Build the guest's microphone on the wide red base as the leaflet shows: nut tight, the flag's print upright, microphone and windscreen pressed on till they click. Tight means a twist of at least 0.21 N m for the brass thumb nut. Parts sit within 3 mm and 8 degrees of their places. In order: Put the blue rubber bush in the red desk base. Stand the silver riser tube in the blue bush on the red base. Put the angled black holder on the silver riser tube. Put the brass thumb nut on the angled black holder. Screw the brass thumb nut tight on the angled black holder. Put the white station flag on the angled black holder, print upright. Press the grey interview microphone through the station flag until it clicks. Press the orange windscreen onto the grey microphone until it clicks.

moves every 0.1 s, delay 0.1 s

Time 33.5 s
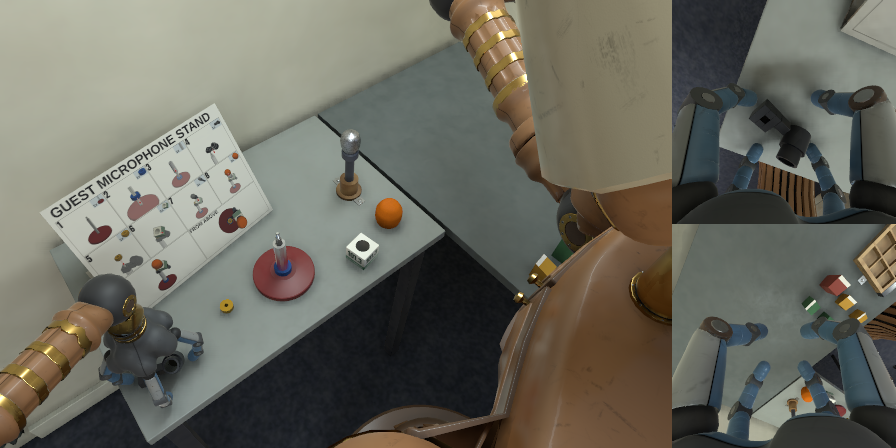C554 R657672444499600499416499446070t500455679i545500679m500545679r455500679e557601448 L409737337500600500462500593107t500563678i563500678m500437678r437500678e395627241

R519512504501503499500
R507507502
R501501500
hold
hold
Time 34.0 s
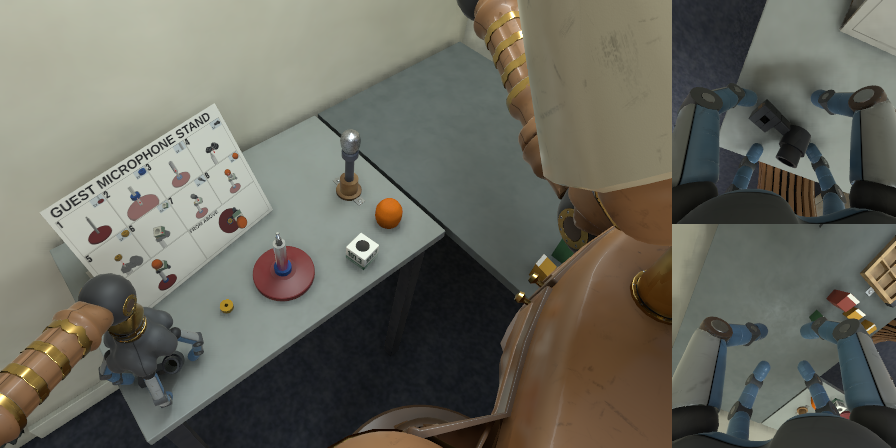C554 R665676446500600499414499449070t500455679i545500679m500545679r455500679e562603450 L409737337500600500462500593107t500563678i563500678m500437678r437500678e395627241

hold
hold
R500499498
R499499497 L499500498
hold
hold
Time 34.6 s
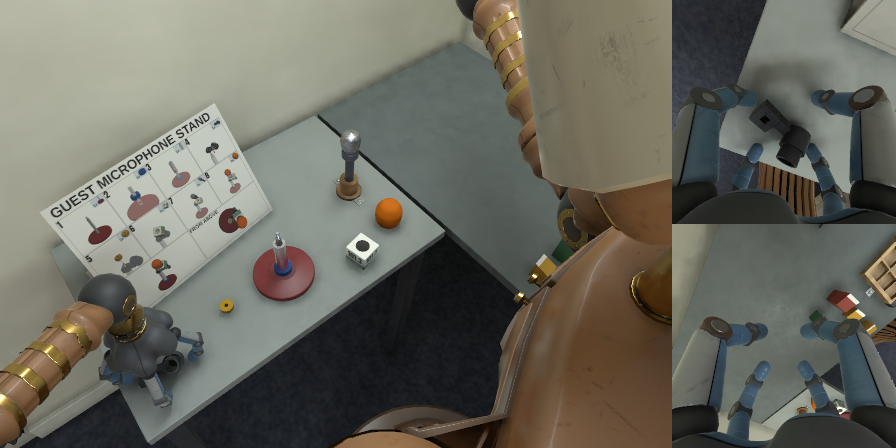C554 R665676446500600500414500449070t500455679i545500679m500545679r455500679e562603450 L408737337500600500462500593107t500563678i563500678m500437678r437500678e395627241

hold
Lt500495500i495500500m500505500r505500500
hold
hold
Lt500496500i495500500m500505500r505500500
Lt500496500
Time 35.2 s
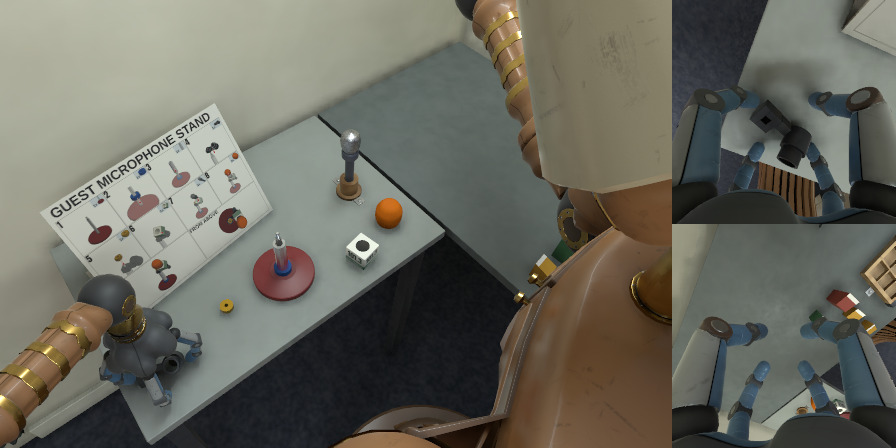C554 R664676446500600500414500449070t500455679i545500679m500545679r455500679e562603450 L408737337500600500462500593097t500558679i558500679m500442679r442500679e395627241

Lt500496500i496500500m500504500r504500500
Lt500496500i496500500m500504500r504500500
Lt500496500i496500500m500504500r504500500
Lt500496500i501500500m500504500r499500500
Lt500496500i501500500m500504500r499500500
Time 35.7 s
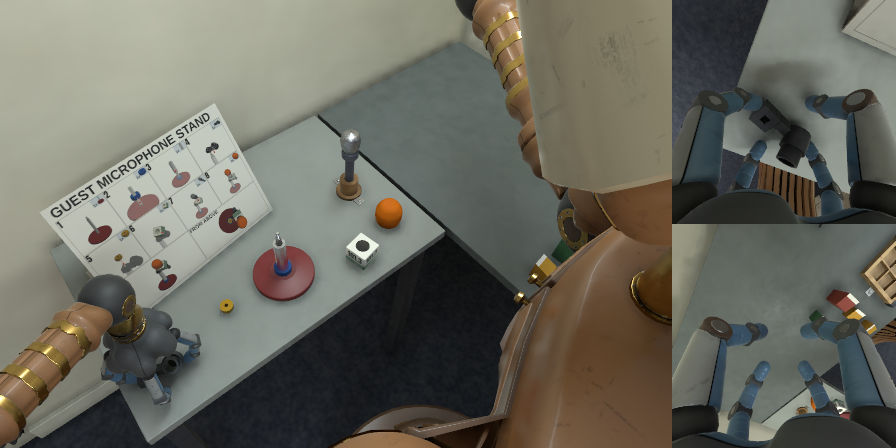C554 R665676446500600500414500449070t500455679i545500679m500545679r455500679e562603450 L408737337500600500462500593086t500552678i554500679m500447679r445500679e395627241

Lt500496500m500504500
Lt500496500m500504500
Lt500496500m500504500
Lt500496500m500504500
Lt500496500m500504500
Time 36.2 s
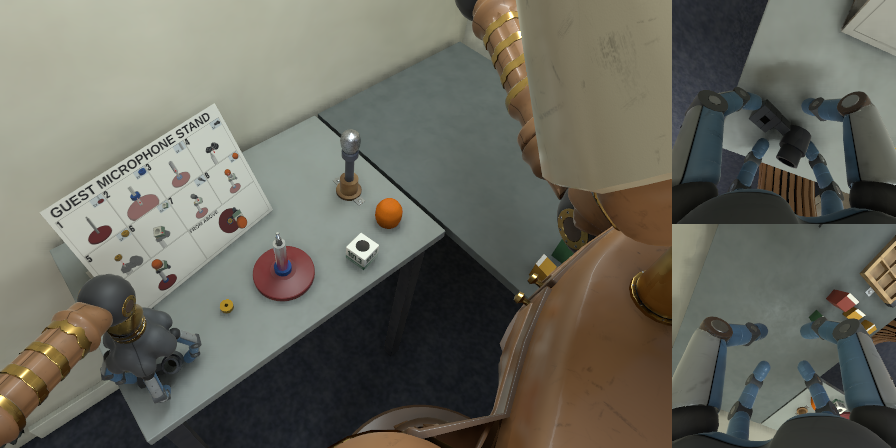C554 R665676446500600500414500449070t500455679i545500679m500545679r455500679e562603450 L408737337500600500462500593074t500546678i555500679m500453678r444500679e395627241

Lt500496500m500504500
Lt500496500m500504500
Lt500496500m500504500
Lt500496500m500504500
Lt500496500m500504500
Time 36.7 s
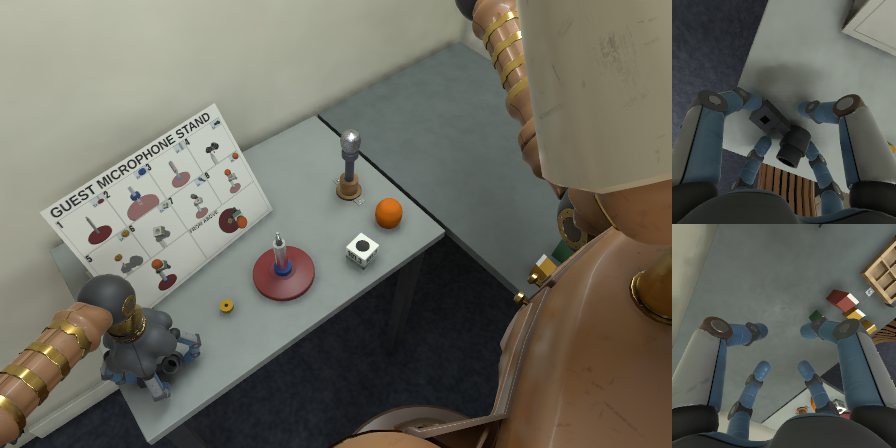C554 R665676446500600500414500449070t500455679i545500679m500545679r455500679e562603450 L408737337500600500462500593062t500540678i555500679m500459678r444500679e395627241

Lt500496500m500504500
Lt500496500m500504500
Lt500496500m500504500
Lt500496500m500504500
Lt500496500m500504500
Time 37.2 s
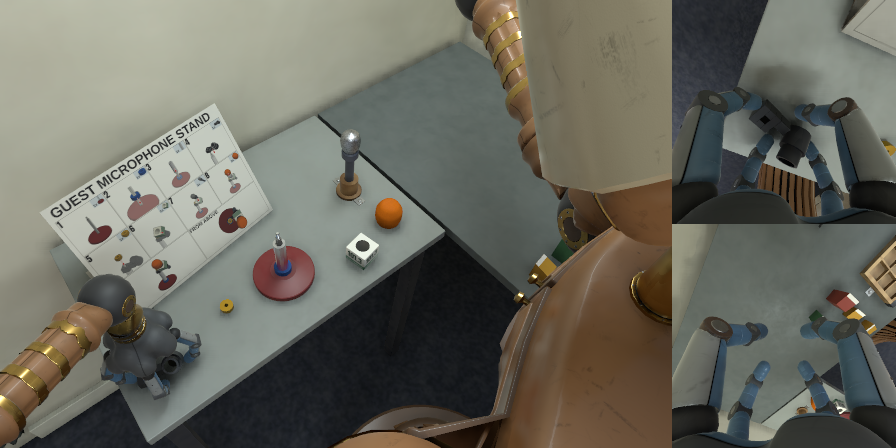C554 R665676446500600500414500449070t500455679i545500679m500545679r455500679e562603450 L408737337500600500462500593050t500533678i555500679m500465678r444500679e395627241

Lt500496500m500504500
Lt500496500m500504500
Lt500496500m500504500
Lt500496500m500504500
Lt500496500m500504500
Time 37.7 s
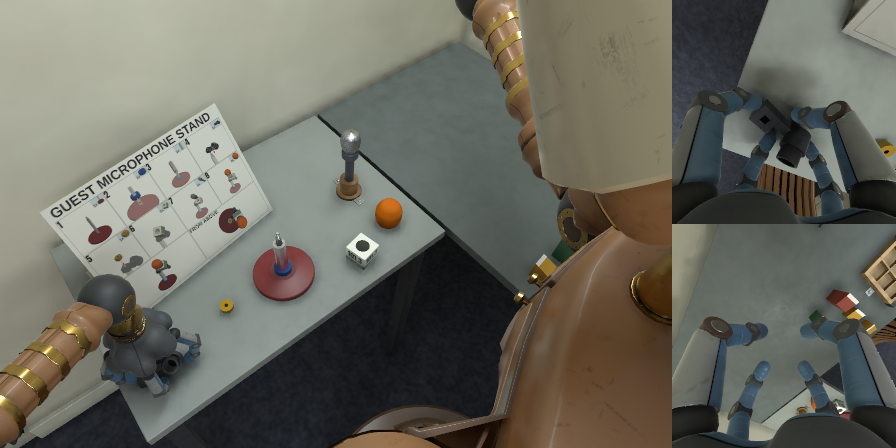C554 R665676446500600500414500449070t500455679i545500679m500545679r455500679e562603450 L408737337500600500462500593036t500526678i555500679m500471679r444500679e395627241

Lt500496500m500504500
Lt500496500m500505500
Lt500496500m500505500
Lt500496500m500505500
Lt500496500m500505500
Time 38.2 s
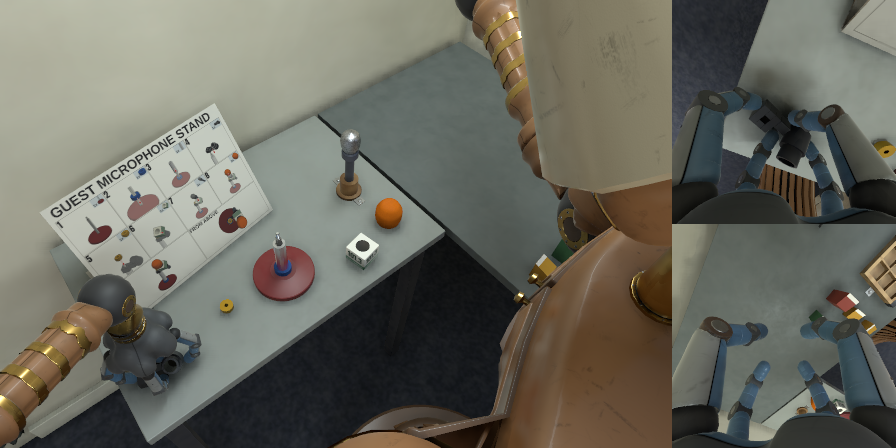C554 R665676446500600500414500449070t500455679i545500679m500545679r455500679e562603450 L408737337500600500462500593025t500521678i555500679m500477679r444500679e395627241

Lt500496500m500505500
Lt500496500m500505500
Lt500496500m500505500
Lt500496500m500505500
Lt500497498i494500499m500507497r507500499
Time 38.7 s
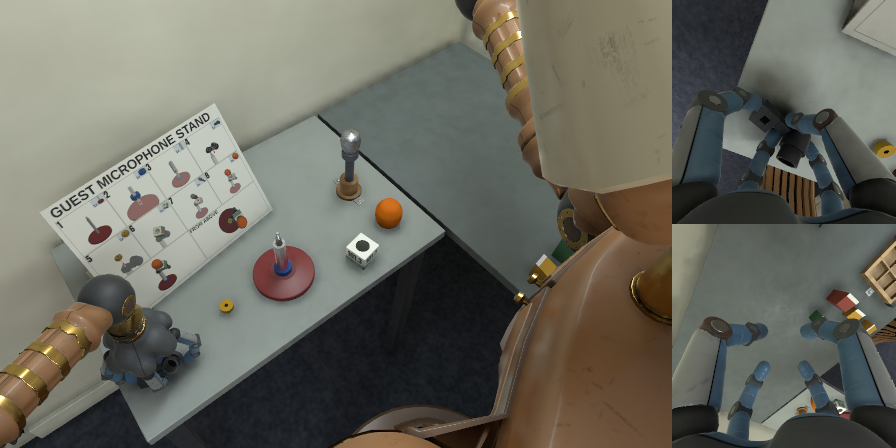C554 R665676446500600500414500449070t500455679i545500679m500545679r455500679e562603450 L408737337500600500462500593014t500516679i555500679m500482680r444500679e395627241

Lt500488492i479500494m500520487r521500494
Lt500479486i467500488m500531477r534500488
Lt500477484i464500486m500534474r536500486
L500498499t500478485m500533476
Lm500532476r534500487
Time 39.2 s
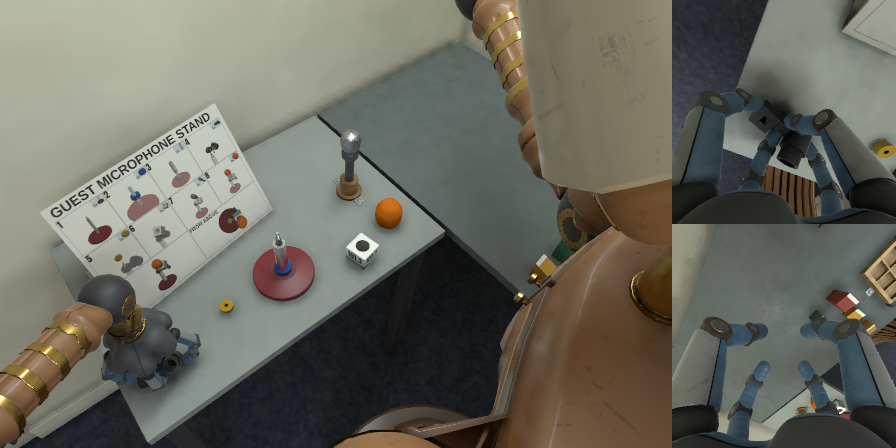C554 R664676446500600500414500449070t500455679i545500679m500545679r455500679e562603450 L408737337500600500462500593010t500514677i552499678m500485678r448500678e395627241

L500498499
hold
L500498499
L503491501
L506480504
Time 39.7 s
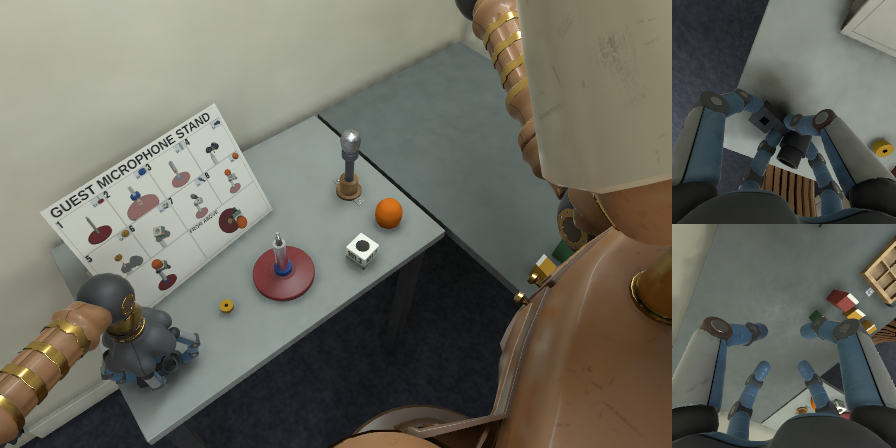C554 R664676446500600500414500449070t500455679i545500679m500545679r455500679e562603450 L409735337500600500462500593010t500514677i552499678m500485678r448500678e395626241

L513471512500499500500t500479486i466502487
L523467521500498500500
L528466528500497500500
L531468530500496500500
L531470530500497500500
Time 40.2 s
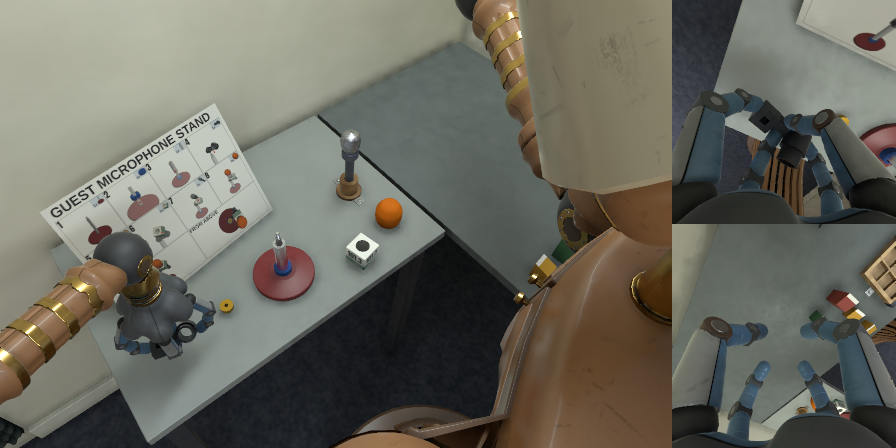C554 R665676446500600500414500449070t500455679i545500679m500545679r455500679e562603450 L421718349499600500458500591010t500514677i552500678m500485678r448500678e394617253

L532471531500497499500
L532471531500497499500
L532472531500497500500
L532472531500497500500
L533472532500497500500
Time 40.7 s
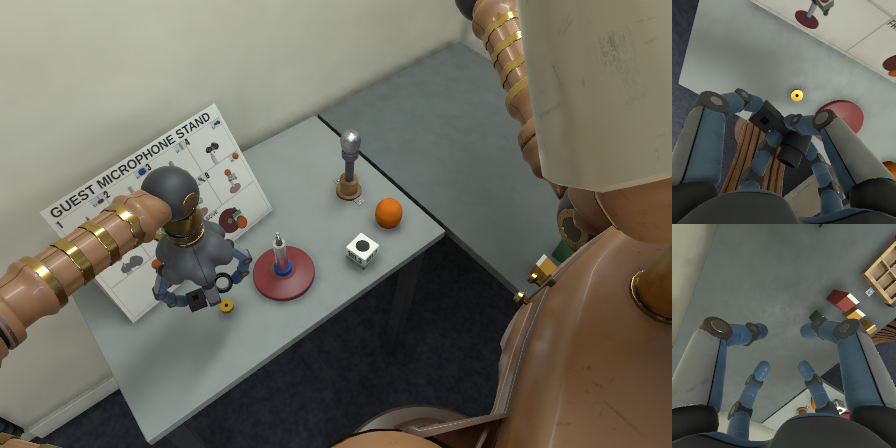C554 R665676446500600500414500449070t500455679i545500679m500545679r455500679e562603450 L441701369499600500452500588010t500514677i552500678m500485678r448500678e397610275

L533474532500497499500
L533475532500497499500
L533475532500497500500
L534476532501497500500e517494541
L534479533501497500500i465503487m501532476e519497541
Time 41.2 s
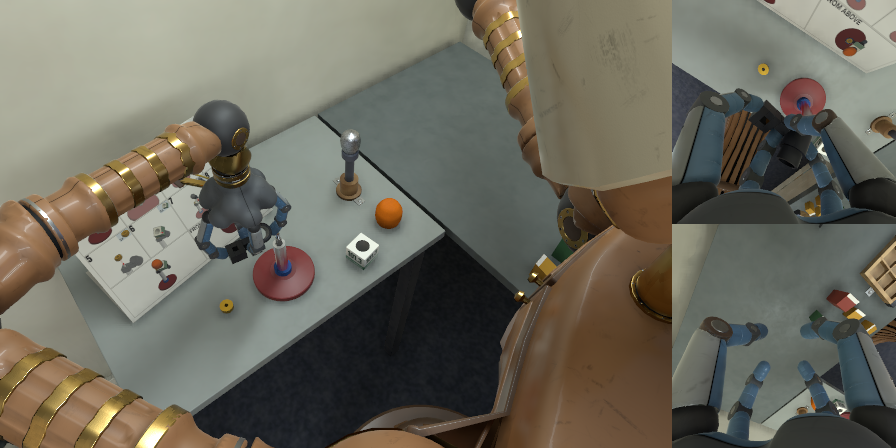C554 R665676446500600500414500449070t500455679i545500679m500545679r455500679e562603450 L459688386500600499447500585010t500514677i552500678m500485678r448500678e406604297

L535484534500497500500
L530493528500497500500
L520505518501498500500
L509510508
hold
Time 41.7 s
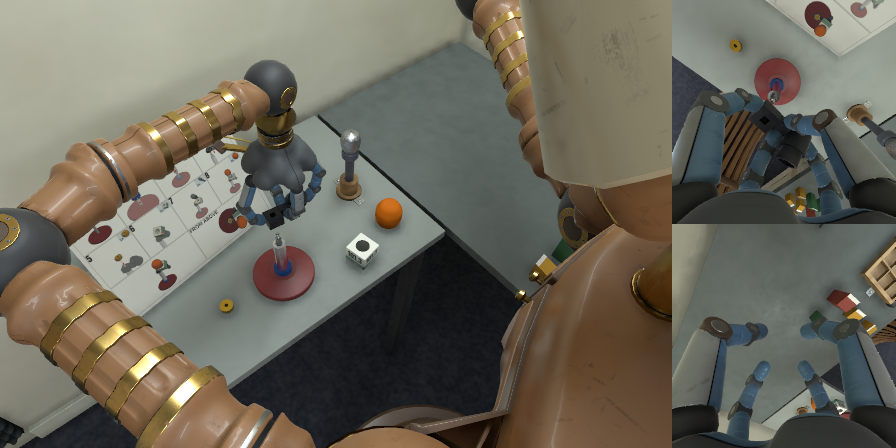C554 R665676446500600500414500449070t500455679i545500679m500545679r455500679e561603450 L472687399500600499444500583010t500514677i552500678m500485678r448500678e415604313

L500500498501499500500
hold
hold
hold
hold
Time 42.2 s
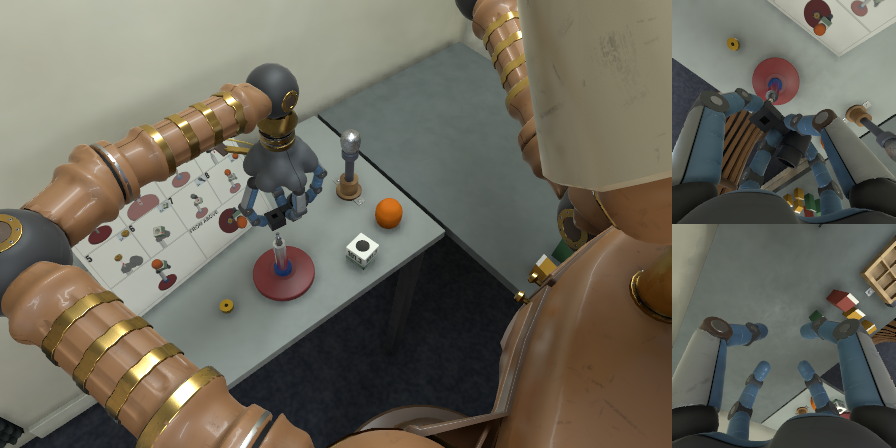C554 R665676446500600500414500449070t500455679i545500679m500545679r455500679e562603450 L472687399500600500443500582010t500514677i552500678m500485678r448500678e415604313

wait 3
L500499498
hold
hold
L500509498500501499500
L499518498
L499519499
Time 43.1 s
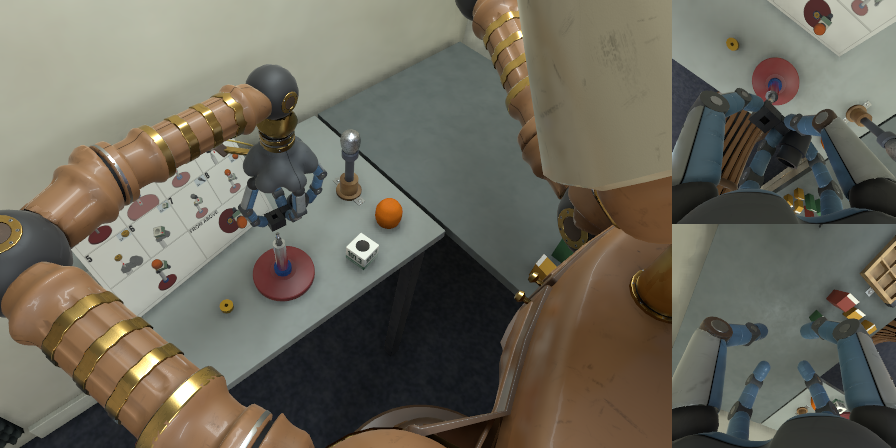C554 R665676446500600500414500449070t500455679i545500679m500545679r455500679e562603450 L472691399500600500444501583010t500514677i552500678m500485678r448500678e414606313

L501515499t500480487r534502487
L501512498500500500500
L500510498
L500509499
L500508499
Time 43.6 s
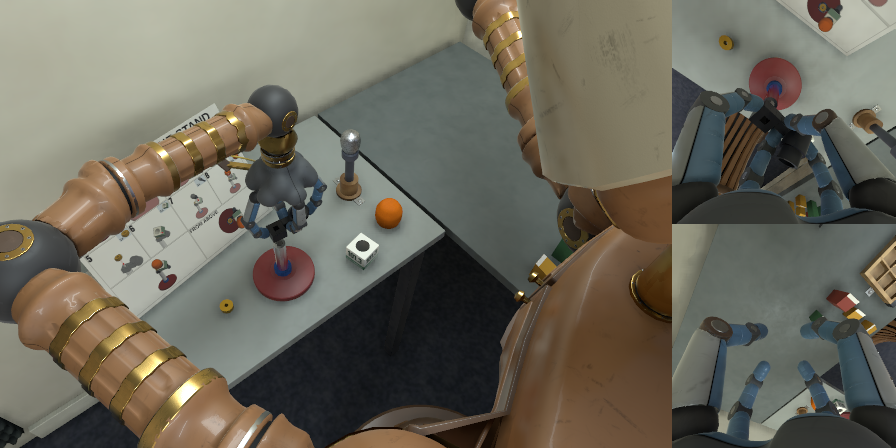C554 R665676446500600500414500449070t500455679i545500679m500545679r455500679e562603450 L472698399500600499444501583010t500514677i552500678m500485678r448500678e414610314

L500508498
L500507498
hold
L500502498
hold
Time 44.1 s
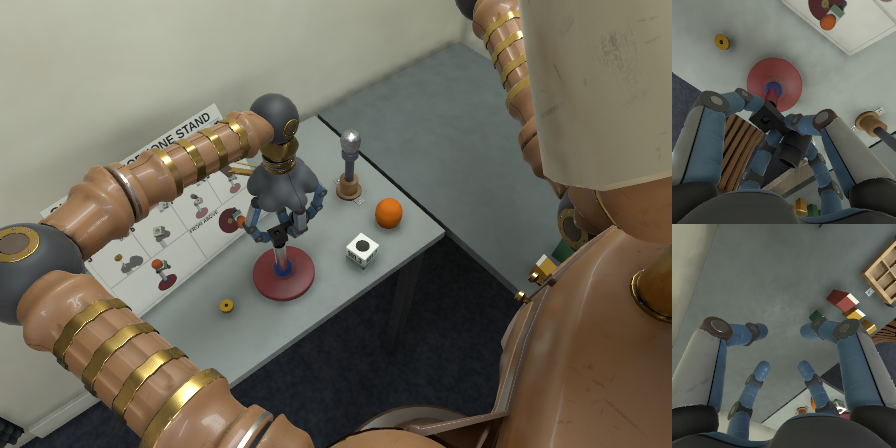C554 R665676446500600500414500449070t500455679i545500679m500545679r455500679e562603450 L472701399500600499444501583010t500514677i552501678m500485678r448500678e414612315

hold
L499494498
L499485498500500499500i465501487m501531478r534502487
L500477499
L500474498
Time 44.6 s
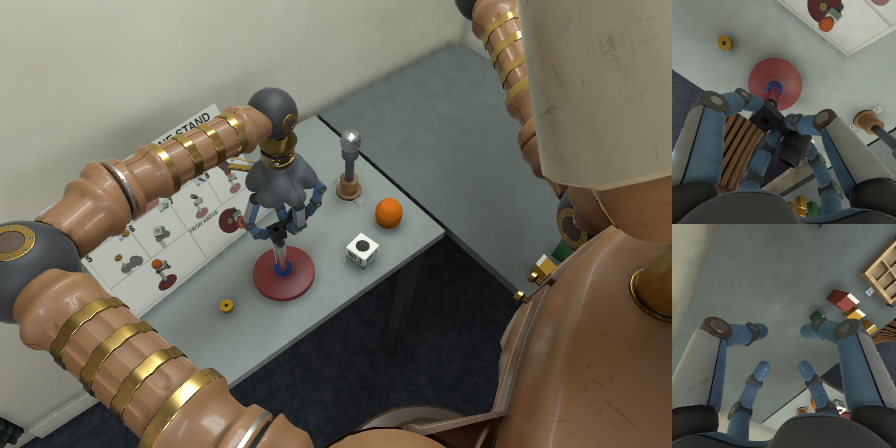C554 R664676446500600500414500449070t500455679i545500679m500545679r455500679e562603450 L472696399501600499444501583010t500514677i552500678m500485678r448501678e414609314

L500476498
L500481499
L500489499
L500496499i465503487r534501487
hold
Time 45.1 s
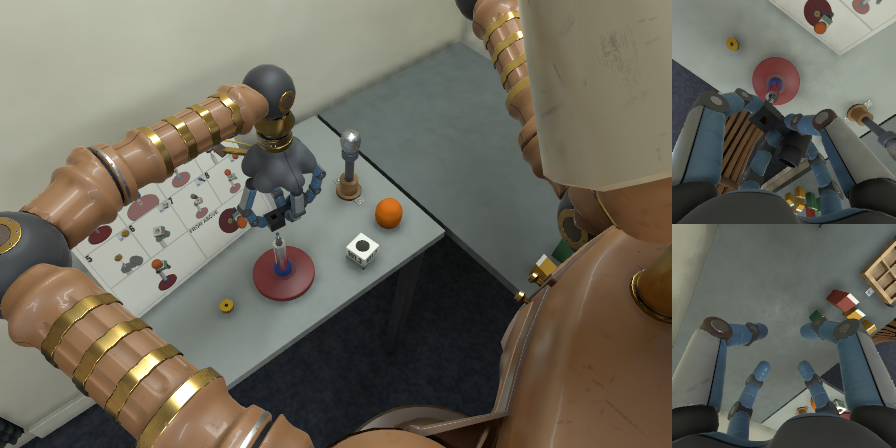C554 R665676446500600500414500449070t500455679i545500679m500545679r455500679e562603450 L472688399501600499444501583010t500514677i552500678m500485678r448501678e414604313

hold
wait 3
L501508498501501500500
L502517498
L501518499501501501500
L501515499
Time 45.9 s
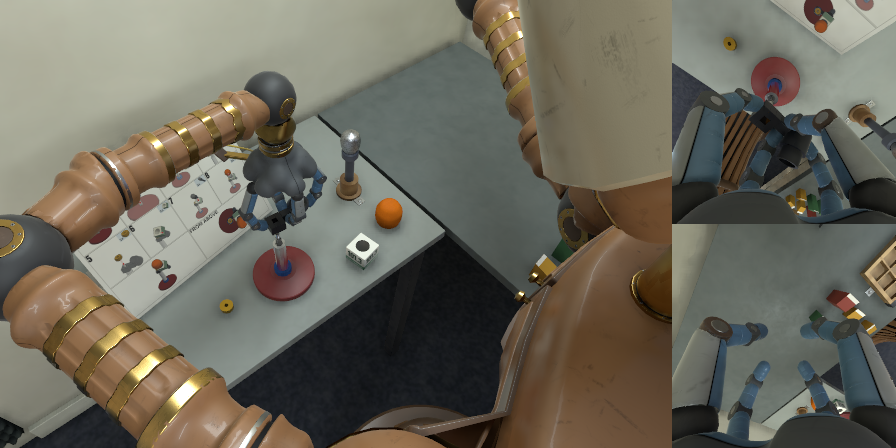C554 R665676446500600500414500449070t500455679i545500679m500545679r455500679e562603450 L472693399501600500445501583010t500514677i552500678m500485678r448501678e414607314

L501512498
L501510498
L500509498
L500508498
L500508498i465504486
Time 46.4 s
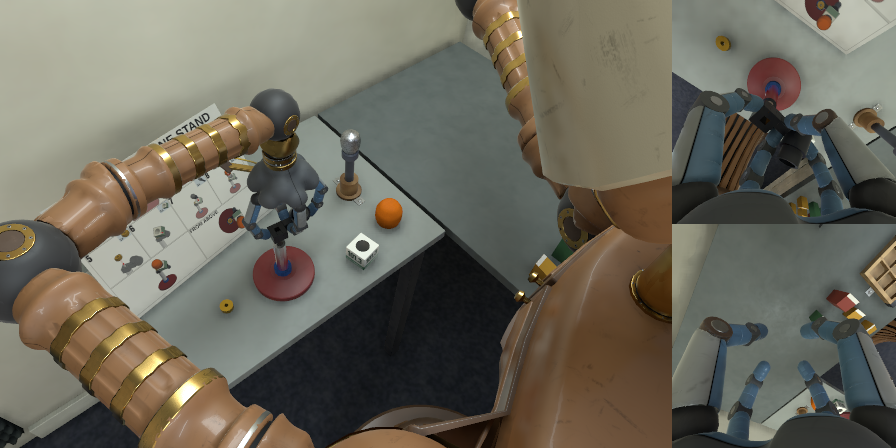C554 R665676446500600500414500449070t500455679i545500679m500545679r455500679e562603450 L472700399500600500445500584010t500514677i552500678m500485678r448501678e414610314

L500507499
hold
hold
L500499498
hold
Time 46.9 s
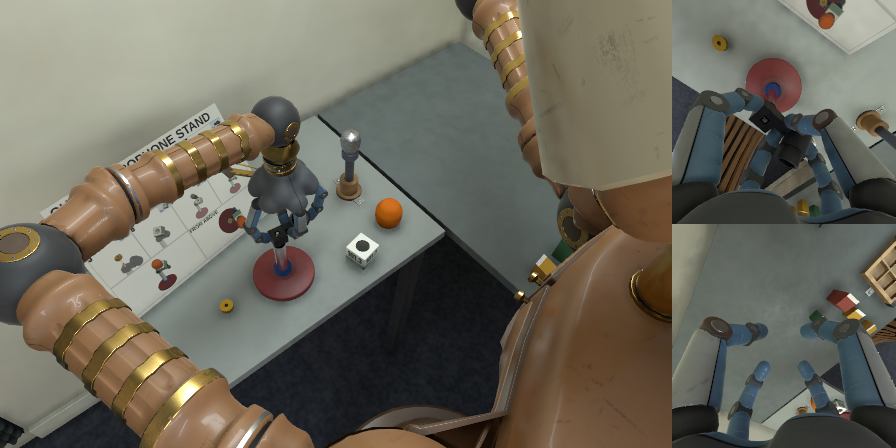C554 R665676446500600500414500449070t500455679i545500679m500545679r455500679e562603450 L472702399500600500445500584010t500514677i552501678m500485678r448500678e414612314

hold
L500503499
L500506499
L501507498
L500507498
L500504498
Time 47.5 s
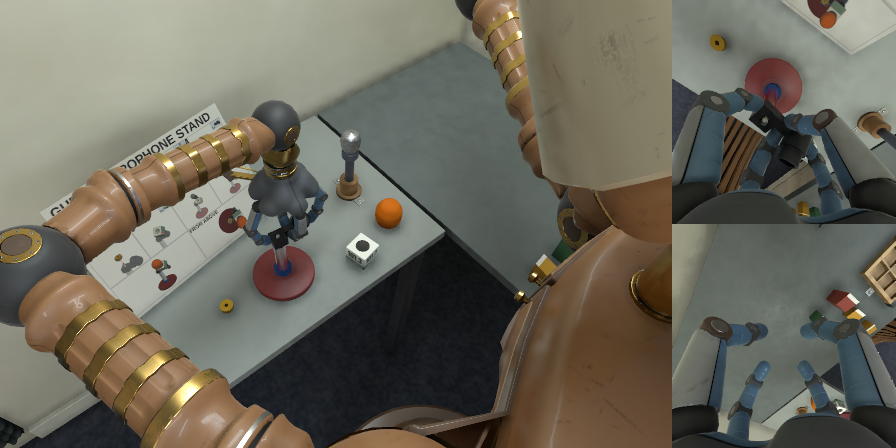C554 R664676446500600500414500449070t500455679i545500679m500545679r455500679e562603450 L472705399500600500445500584010t500514677i552501678m500486678r448500678e414613315

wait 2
Lt501484490i473502491m501523485r526502491
L500499499t500494497i490501498m500508496r509501498
Lt500501500i501500500m500499500r499500500
Lt500501500i501500500m500499500r499500500
Lt500502500i501500500m500499500r499500500
L500498498t500502499i501500500m500498499r499500500
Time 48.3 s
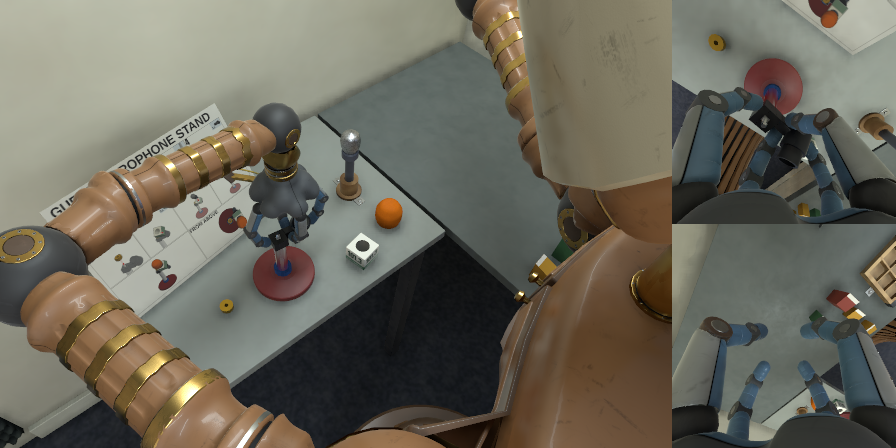C554 R665676446500600500414500449070t500455679i545500679m500545679r455500679e562603450 L472706399500600500445500584014t500517678i555501678m500483678r446500678e414613315

L500488498t500507500i505500500m500493500r495500500
L500475499t500516499i513500500m500480500r487500500
L497463498500498500500t500523500i517499500m500471500r482500500
L491458498500495500500t500525501i519499501m500470501r481500501
L478471497500491500500t500527502i518499501m500474501r482500501e494490488
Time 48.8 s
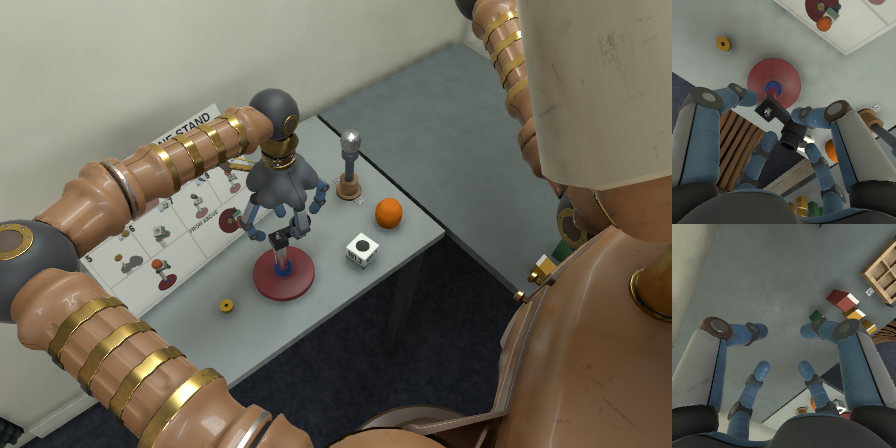C554 R665676446500600500414500449070t500455679i545500679m500545679r455500679e562603450 L471693399500600500443500582055t500537677i568500678m500462678r431500679e414605312

L466490495500488500500t500523501i517500500m500479501r484500500
L459507493499486499500i510500500r491500500
L458519491499485499500i503500500r497500500
L462524484500485500500i498500500r502500500
L467525475500485501500i496500500r504500500
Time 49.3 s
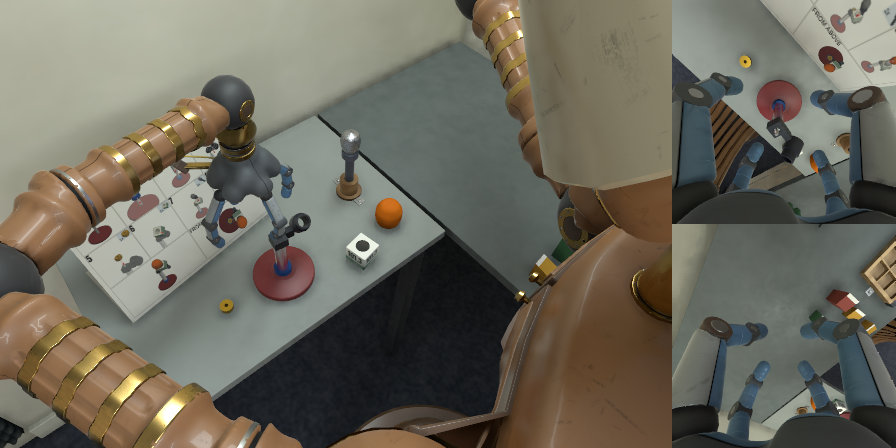C554 R664676446500600500414500449070t500455679i545500679m500545679r455500679e562603450 L451694396501600500424501565107t500563679i586500679m500437679r414500679e407608301

L474524467500485501500i496500500r504500500
L481524462500485500500i496500500r504500500
L486528463501485500500i495500500r505500500
L489534466500485500500i495500500r505500500
L493539475499486500500i495500500r505500500
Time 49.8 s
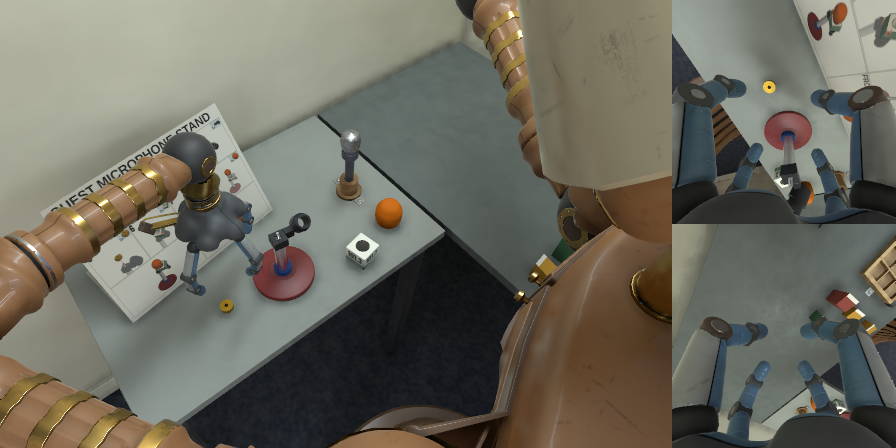C554 R665676446500600500414500449070t500455679i545500679m500545679r455500679e562603450 L439709378500600501408500540108t500563679i580500679m500437679r421500679e399614283

L496541484500487500500i495500500r505500500
L498534491500489500500i495500500r505500500
L499523495500492500500i495500500r505500500
L500511497i495500500r505500500
Li495500500r505500500
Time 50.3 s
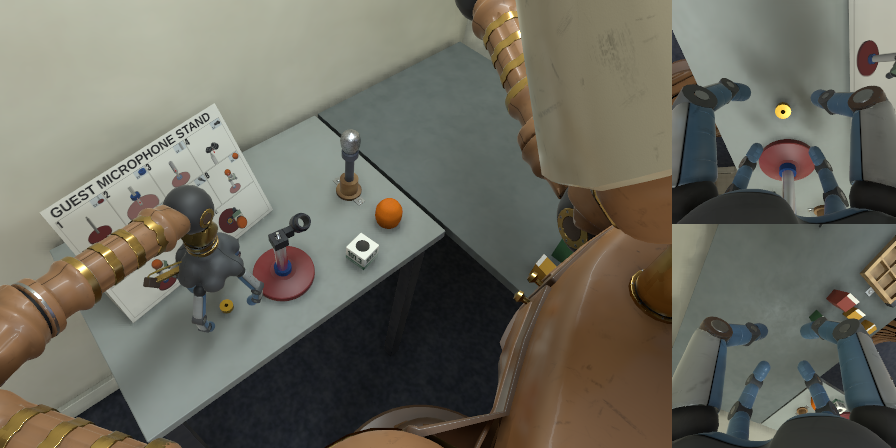C554 R664676446500600500414500449070t500455679i545500679m500545679r455500679e562603450 L437728372501600500402501520108t500564679i573500679m500437679r428500679e398623281

Li495500500r505500500
Li495500500r505500500
Li495500500r505500500
hold
L500504499t500495500i496500500m500506500r505500500
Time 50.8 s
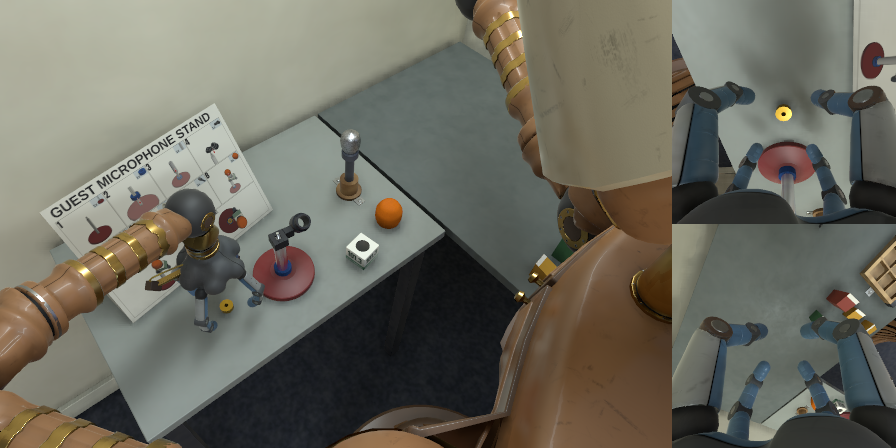C554 R664676446500600500414500449070t500455679i545500679m500545679r455500679e562603450 L437728372501600500402501521108t500564679i565500679m500437679r435500679e398623281

L499512498t500489500i491500500m500511500r509500500
L499517498500500501500t500488500i488500500m500512500r512500500
L500519498t500488500i488500500m500513500r513500500
L500516498t500488500i487500500m500513500r513500500
L500512498t500488500i487500500m500513500r513500500
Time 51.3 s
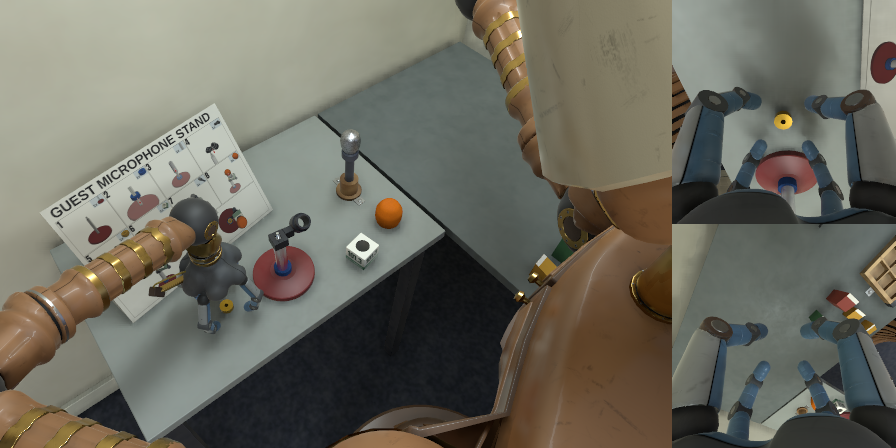C554 R664676446500600500414500449070t500455679i545500679m500545679r455500679e562603450 L437736372500600500402500521079t500549679i553500679m500451679r448500679e399628282

L500507498t500489500i487500500m500512500r513500500
L500502499t500495500i489500500m500506500r506500500
Lt500496500i494500500m500504500r506500500
Li497500499m500504499r504500499
Lt500494498i493500497m500509497r509500497
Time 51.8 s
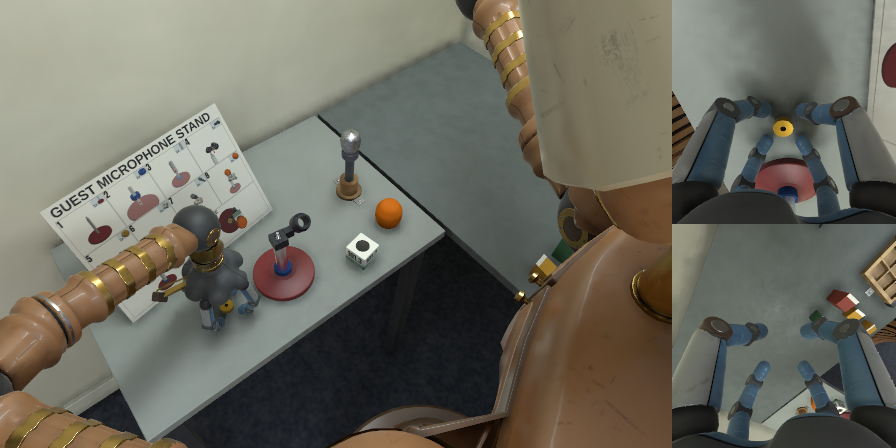C554 R665676446500600500414500449070t500455679i545500679m500545679r455500679e562603450 L437738372500600500402500521053t500536679i537500679m500464679r462500679e399629282

Lt500491497i488500495m500514495r514500495
Lt500487494i483500492m500518492r518500492
Lt500490496i486500494m500515494r515500494
Lt500503503i505500504m500491504r495500504
Lt500506504i508500505m500492505r492500505
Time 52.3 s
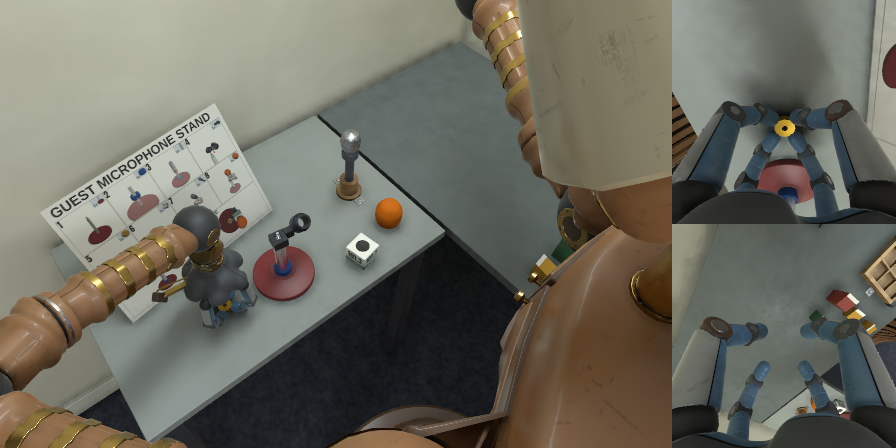C554 R665676446500600500414500449070t500455679i545500679m500545679r455500679e562603450 L436738372500600500402500521027t500525675i523500673m500479673r478500673e399629283

Lt500501500i500500501m500501500r500500501
Lt500490496i487500494m500516494r514500494
Lt500500501i502500502m500498502r499500502
Lt500504503i503500504m500494504r498500504
Lt500502501i501500501m500498501r498500501
